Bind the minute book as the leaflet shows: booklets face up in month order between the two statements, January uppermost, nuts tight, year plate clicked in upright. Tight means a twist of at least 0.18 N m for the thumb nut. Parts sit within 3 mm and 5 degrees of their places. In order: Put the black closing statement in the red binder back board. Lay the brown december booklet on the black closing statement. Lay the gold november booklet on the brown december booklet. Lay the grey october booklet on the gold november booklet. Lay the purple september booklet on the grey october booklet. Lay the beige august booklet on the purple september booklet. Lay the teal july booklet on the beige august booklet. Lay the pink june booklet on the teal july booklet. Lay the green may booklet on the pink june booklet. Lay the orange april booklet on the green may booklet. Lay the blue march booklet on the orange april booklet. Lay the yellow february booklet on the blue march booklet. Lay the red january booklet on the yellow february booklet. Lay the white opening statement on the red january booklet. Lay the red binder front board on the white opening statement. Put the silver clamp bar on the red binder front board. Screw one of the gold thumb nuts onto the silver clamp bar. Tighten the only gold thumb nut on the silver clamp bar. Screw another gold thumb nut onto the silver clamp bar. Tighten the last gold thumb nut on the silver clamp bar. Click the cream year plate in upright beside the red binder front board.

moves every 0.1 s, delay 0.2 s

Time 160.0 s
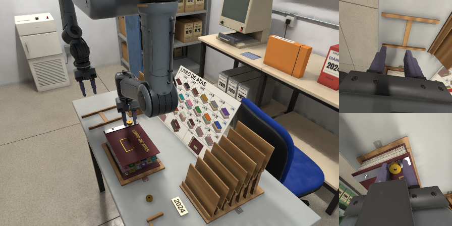C534 R455667476500600499592500539033e493586398 L402654519507599488588499548041e378524572

R500500501500442500500
R501500501500442501500
R500500501500442501500
R500500500500442500500
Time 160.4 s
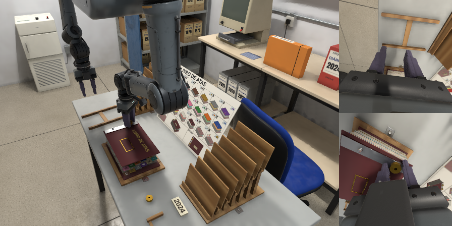C534 R456667476501600499527501596033e499586402 L402654519507599488588499548041e378524572

R500500499499442500500
R499500500499441500500
R500500500500441500500
R500500500500442500500
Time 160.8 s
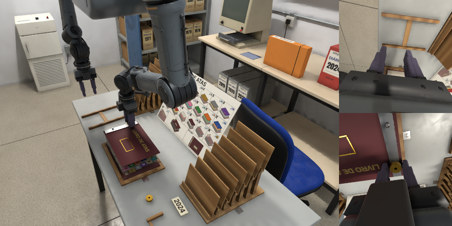C534 R456667476502600500442501581033e506585410 L402654519507599488588499548041e378524572

R500500500499442500500
R500500500499442500500
R500500500499442500500
R500500499499442500500e511483535
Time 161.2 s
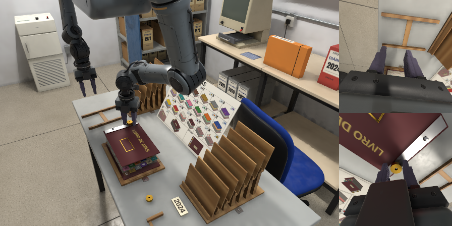C534 R456667476502600502400501504033e514581425 L402654519507599488588499548041e378524572

R500500500499446501467
R500500500499467501500
R500500501500489500500
hold
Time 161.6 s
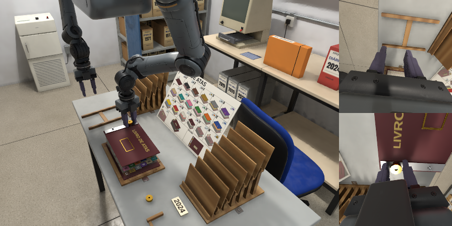C534 R456667476500600502432501426033e519573440 L402654519507599488588499548041e378524572

hold
hold
hold
hold
R500500501500525500500
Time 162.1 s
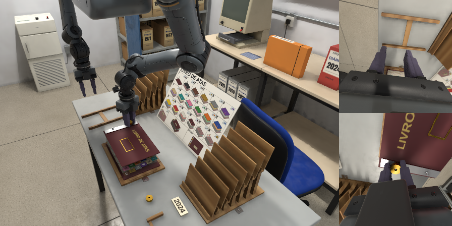C534 R456667476500600501440501420023e519572442 L402654519507599488588499548041e378524572

R499500501500550500500
R499500501500559500500e488519463
R499500501500559500500
R499500501500559500500
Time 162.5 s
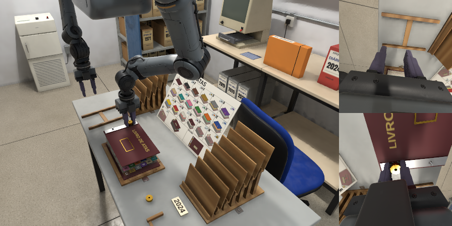C534 R456667476501600501410501457023e518576436 L402654519507599488588499548041e378524572

R500500502500559500500
R500500501500559500500
R500500501500559500500
R501500501500558500500
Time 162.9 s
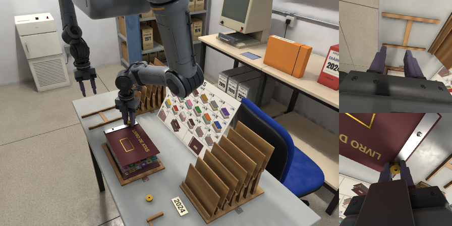C534 R455667476501600500410501544023e511582420 L402654519507599488588499548041e378524572

R501500501500558500500
R502500500500558500500
R502500500500558500500
R502500499500559500500
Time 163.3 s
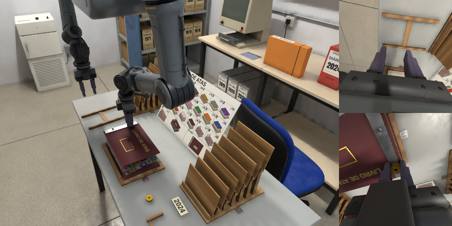C534 R455667476501600499479501598023e504585408 L402654519507599488588499548041e378524572

R502501499500559500500
R502500499500558500500
R502500498500558500500
R502500498500558500500
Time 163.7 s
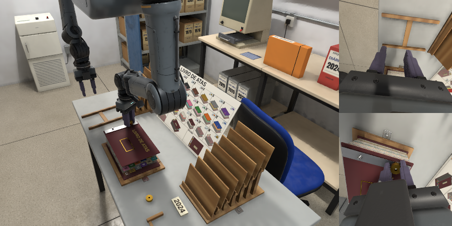C534 R455667476500600499563501578023e498586401 L402654519507599488588499548041e378524572

R502500498500558500500
R501500498500559500500
R501500498500558500500e474499497
R500501499500558500500
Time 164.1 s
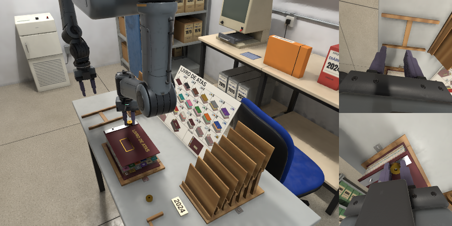C534 R455667476499600499600501499023e491586397 L402654519507599488588499548041e378524572

R500501499500558500500
R500501500500558500500
R500501500500558501500
R499501500500558501500e463490504
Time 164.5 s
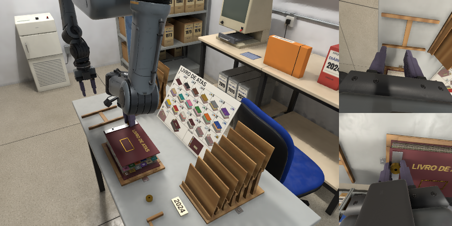C534 R455667476499600500562501421023e479585397 L402654519507599488588499548041e378524572

R499501500500558500500
R499501501500558500500
R499501501500554500514e463485509
R499501500500533500510
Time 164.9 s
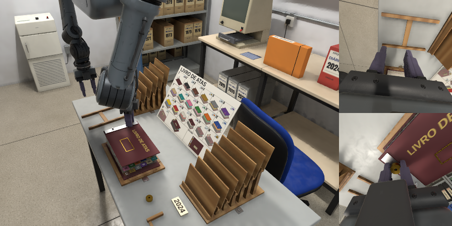C534 R456668476499600501477501403023e463581399 L402654519507599488588499548041e378524572

R499501501500511500500
hold
hold
hold
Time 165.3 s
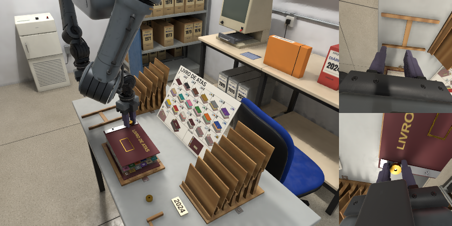C534 R455668476500600501439501421036e453576402 L402654519507599488588499548041e378524572

R500499501500495500500
R500499501500475500500
R500500501501453500500e531513492
R500500501500443500500
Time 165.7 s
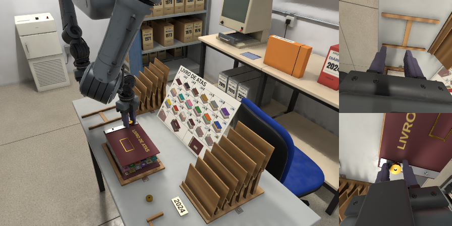C534 R455668476500600501446501416033e453577402 L402654519507599488588499548041e378524572

R500500500500441500500
R500500501500441501500
R501500499500441501500
R501500500500441500500
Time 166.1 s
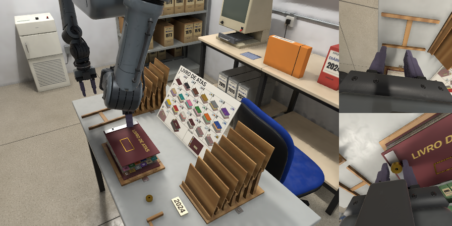C534 R455668477499600501528501404033e468582399 L402654519507599488588499548041e378524572

R500500500500441500500
R499500500500442501500
R499500500500442501500
R500499500500442500500
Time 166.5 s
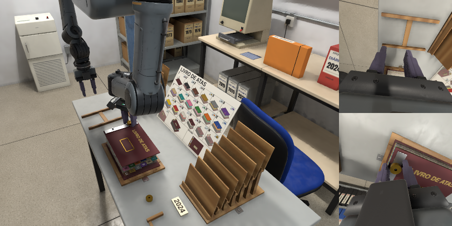C534 R455668476499600500593500463033e483585397 L402654519507599488588499548041e378524572

R501499500500442500500
R500500500500442501500
R499500500500442501500
R499500501500442500500
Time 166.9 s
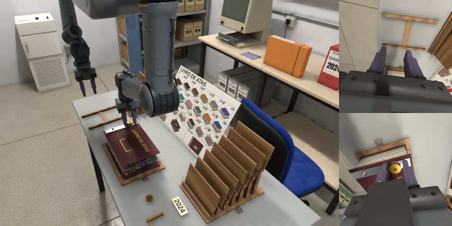C534 R455668476500600499587500549033e493586398 L402654519507599488588499548041e378524572

R500500501500442500500
R500500500499442500500
R499500499499442500500
R499500500500442501500
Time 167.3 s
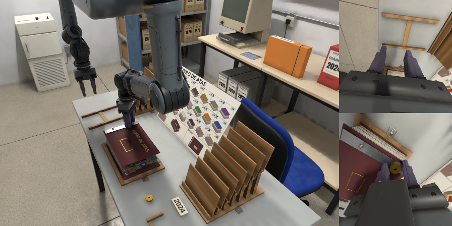C534 R456668476501600499516500599033e500586402 L402654519507599488588499548041e378524572

R500500500500441501500
R500500500499442500500
R500500500499442500500
R500500501500442500500
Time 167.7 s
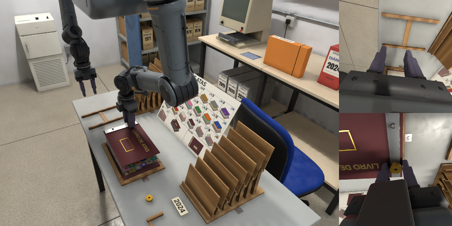C534 R455668476501600501433501574033e506585410 L402654519507599488588499548041e378524572

R501500500500442500500
R500500500499442500500
R500500500499442500500
R500500501499442500500e511483535
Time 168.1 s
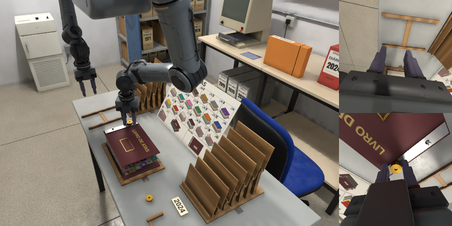C534 R456668476501600502400501494033e514581425 L402654519507599488588499548041e378524572

R501500500499446500467
R500500500500466501500
hold
R499500499499499500500
